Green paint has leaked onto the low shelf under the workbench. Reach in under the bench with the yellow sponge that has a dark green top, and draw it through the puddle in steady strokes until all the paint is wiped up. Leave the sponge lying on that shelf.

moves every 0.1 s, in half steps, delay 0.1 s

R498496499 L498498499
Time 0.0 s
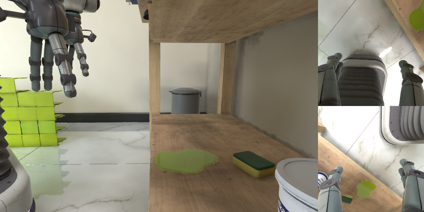C510 R451507342500600501426500567126t500425646i512574647m488574647e474391267 L431500410499600500575501434126t500575645i512426647m488426647e360422468

R500498500500510496500t500505500i500495500m500495500 L487498510
R500498500499524491500 L468496526
R502500501501534487500 L455496540
R503500503502536486500t500503501i500498501m500498501 L455496542
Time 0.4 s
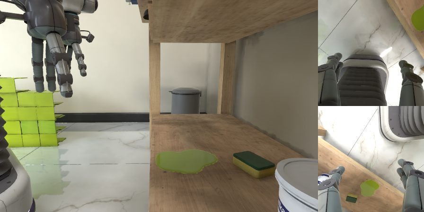C510 R452507342505600501436503577122t500430646i512569647m488569647e472393266 L426499415499600501575501434126t500575645i512426647m488426647e354421472

R507502503500536485500t500514503i500490502m500490502 L455498540
R511504505500536485500t500503501i500498501m500498501 L454498539
R513504505502536486500t500510502i500491502m500491502 L453500541
R514504508502536486500t500494498i500504498m500504498 L454500539
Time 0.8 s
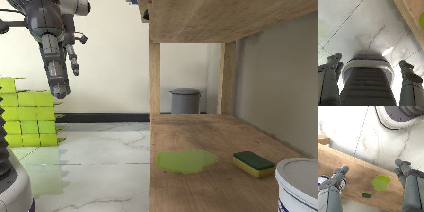C510 R455508343515599498459508591109t500437648i512564648m488564648e468399265 L417499423499600500575501434126t500575645i512426647m488426647e344419479

R516506509499538487500t500494498i500504498m500504498 L455498540
R518506509499538487500 L455496540
R517506511502536486500 L455496540
R520506510502536486500 L454498539
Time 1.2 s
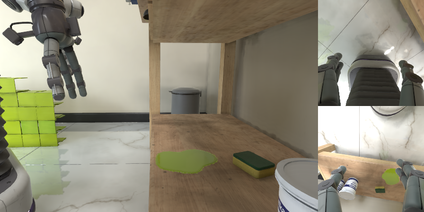C510 R459510345524597493485511598118t500432646i512567647m488567647e463408265 L408499431499600500575501434126t500575645i512426647m488426647e334415484

R522508509500536485500 L464498529
R524510510499536487500 L482498512
R525510512500536485500
R526510515502536486500
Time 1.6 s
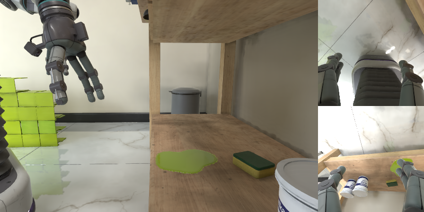C510 R465512347530594486512511599119t500431646i512567647m488567647e457417268 L403500435499600500575501434126t500575645i512426647m488426647e329414486

R524512514502536486500
R527510513502536486500
R530510512500538485500
R530510510499536487500
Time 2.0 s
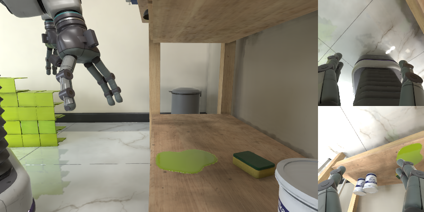C510 R471515349535591478539508592119t500431646i512567647m488567647e452426272 L403500435498600500575501434126t500575645i512426647m488426647e329414486

R524508510500528489500
hold
hold
hold
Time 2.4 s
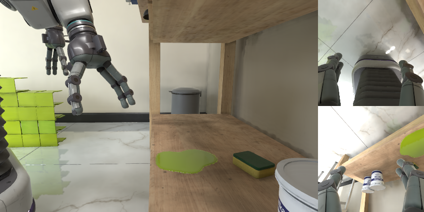C510 R475516350536589473550506586119t500431646i512567647m488567647e449430275 L403500435498600500575501434126t500575645i512426647m488426647e329414486

hold
hold
hold
R498494499 L497496501
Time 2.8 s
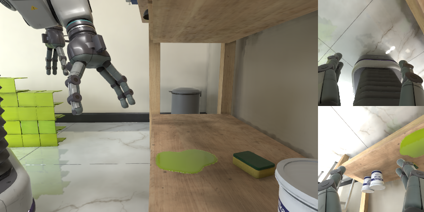C510 R475516350536589473550506586119t500431646i512567647m488567647e449430275 L403500435498600500575501434126t500575645i512426647m488426647e329414486

hold
hold
hold
R500500500 L498500499
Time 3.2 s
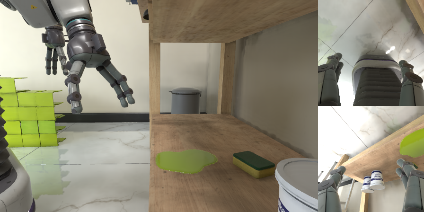C510 R474516350536589473550506586119t500431646i512567647m488567647e449430275 L403499435498600500575501434126t500575645i512426647m488426647e329414486

R498510499e494518504 L498510499e498520499
R496528498499500502500e481542503 L496528498e497548503
R495546496e473562502 L494546498497500501500e497572507
R496554498497500501500e471570503 L498556499e499582508
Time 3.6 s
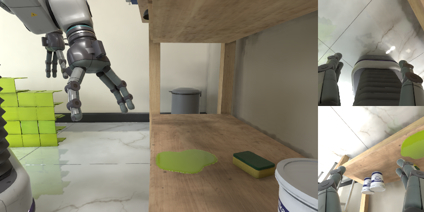C510 R474522349535590473550507586119t500431646i512567647m488567647e446437275 L403506435498600499575501434126t500575645i512426647m488426647e328422486

R500552500e477564504 L500552500e501578509
R498546499e480560502 L498546499e501574509
R498542499e482558501 L498542499e503574510
R500538500e482556501 L498538499e504572512
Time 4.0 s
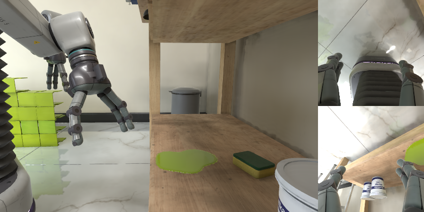C510 R474533349535590472550508586119t500431646i512567647m488567647e441449275 L403517435498600499575501434126t500575645i512426647m488426647e328438488

R500540500e480556502 L500538500e504572512
R501534503501500498500e475556503 L502534501e504572510
R503524503e471554501 L503524503503500499500e504568512
R503508503503500497500e467542502 L501508503e503550510
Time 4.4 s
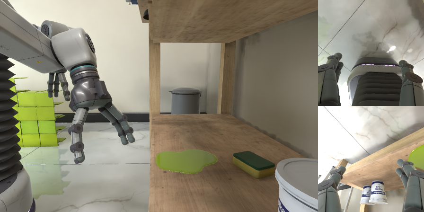C510 R474540349535589472550507586119t500431646i512567647m488567647e438458275 L403524435498600499575501434126t500575645i512426647m488426647e328449490

Re475520503 L501494503e500520504
R500494500501500498500
hold
R498502499 L497504497500500500500
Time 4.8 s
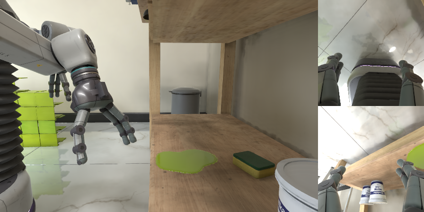C510 R475540350536589473550506586119t500431646i512567647m488567647e433463275 L403523436499600500575501434126t500575645i512426647m488426647e328455491

hold
R502500501
R510502502501500498500
R526508504500502496500
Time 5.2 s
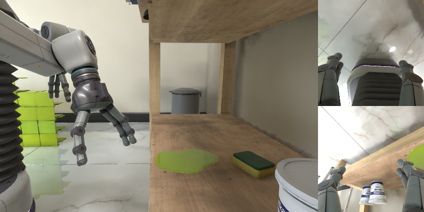C510 R475541350536589473550506586119t500431646i512567647m488567647e433463275 L403524436499600500575501434126t500575645i512426647m488426647e328455491

R546514510499502493500e506524526
R563520515497504490500e508534538
R579522519498504488500e513538547
R594522523496506488500e521540554
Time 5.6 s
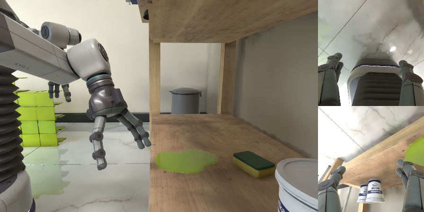C510 R485544352540587471552504585119t500431646i512567647m488567647e434467280 L403524436499600500575501434126t500575645i512426647m488426647e328455491

R608520527496506488500e527542565
R613518529498508488500e529542572
R623518531498510488500e534542581
R621514532499510491500e538536587
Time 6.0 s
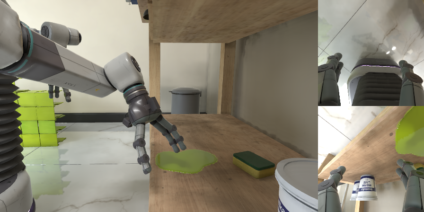C510 R509549358545583466557502582119t500431646i512567647m488567647e439475292 L403524436499600500575501434126t500575645i512426647m488426647e328455491

R625506534499510493500e541532595
R619502536500510496500e543526600
R611500539502510496500e544518602
R599498538503510499500e543508600
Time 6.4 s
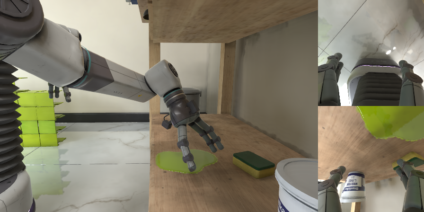C510 R534551365546580462564500577119t500431646i512567647m488567647e448482311 L403524436499600500575501434126t500575645i512426647m488426647e328455491

R587494540504510502500e544502598
R580492543505508504500e545496596
R564492544505506504500e540490588
R552488543507504505500e535484579
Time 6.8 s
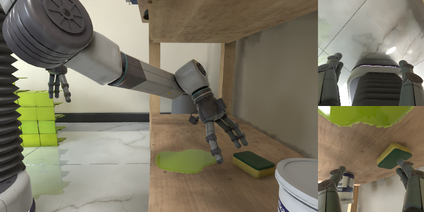C510 R552551373541582461569500573119t500431646i512567647m488567647e457483331 L403524436499600500575501434126t500575645i512426647m488426647e328455491

R541488538507504505500e531482571
R532490537505502504500e528480563
R524492531503500503500e524482553
R516492524503500503500e518486540
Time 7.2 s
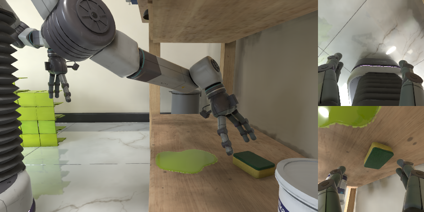C510 R561550382537585463570500571119t500431646i512567647m488567647e464478347 L403524436499600500575501434126t500575645i512426647m488426647e328455491

R509492515503500503500e513490527
R501496507
hold
hold
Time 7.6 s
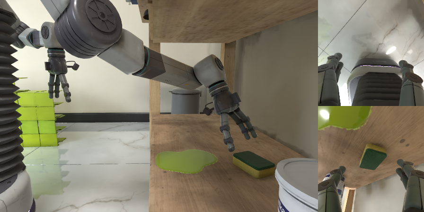C510 R563549384536586464570501571119t500431646i512567647m488567647e465477350 L403524436499600500575501434126t500575645i512426647m488426647e328455491

hold
R509516489t500502500i500499500m500499500
R519536480500498500500t500508501i500495501m500495501
R523544475t500502500i500499500m500499500
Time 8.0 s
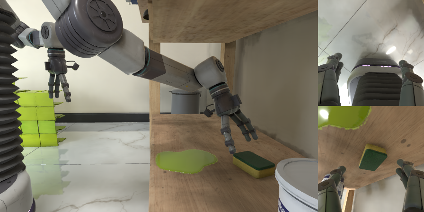C510 R565553382536586464570501571115t500434646i512566647m488566647e467476351 L403524436499600500575501434126t500575645i512426647m488426647e328455491

R520538478t500506501i500495501m500495501
R513528484t500499499i500499499m500499499
R510520487501498498500t500504499i500494499m500494499
R506512492t500508499i500490499m500490499
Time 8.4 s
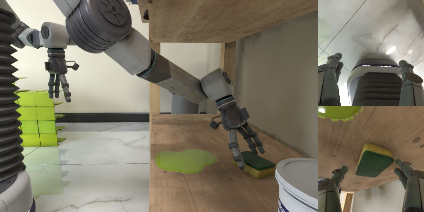C510 R568560379536586464570501572109t500437646i512563647m488563647e470474353 L403524436499600500575501434126t500575645i512426647m488426647e328455491

R503508493t500510500i500488500m500488500
Rt500508500i500487500m500487500
Rt500506500i500487500m500487500
Rt500505500i500488500m500488500
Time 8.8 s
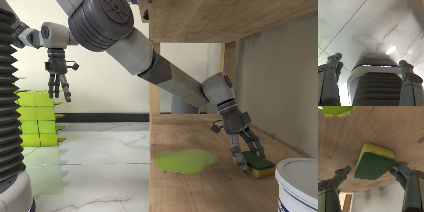C510 R569562378537586464569500572086t500446646i512549646m488549646e471473353 L403524436499600500575501434126t500575645i512426647m488426647e328455491

Rt500506500i500488500m500488500
Rt500508500i500488500m500488500
Rt500509500i500488500m500488500
Rt500510500i500489500m500494500
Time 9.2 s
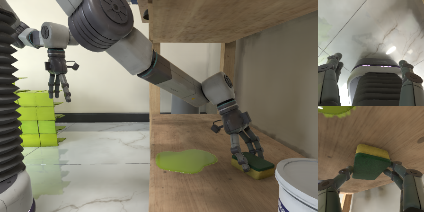C510 R569562378537586464569500572064t500453646i512536647m488533646e471474353 L403524436499600500575501434126t500575645i512426647m488426647e328455491

R498494499t500511500i500495500m500495500
R498488499t500512500i500495500m500496500
R496476500t500499500i500494500
R484460507
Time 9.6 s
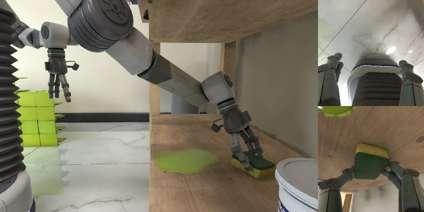C510 R569561378537586464569500572055t500460646i512534647m488530647e471474353 L403524436499600500575501434126t500575645i512426647m488426647e328455491

R472448515
R455440525t500506499i500497499
R447442530t500513499i500493498m500494499
R460462523t500519497i500489497m500490497
